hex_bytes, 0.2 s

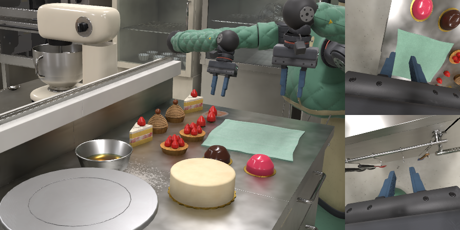R 192 504 1818, -17 92 -36, -90 0 43, 32. L 326 335 1238, 0 100 0, -93 0 37, 32. Camera 1402, 1 31 95, 100 -3 0

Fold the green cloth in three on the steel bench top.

90559A7A981B8D37ECB617FB7EF7F88008007FEB4B
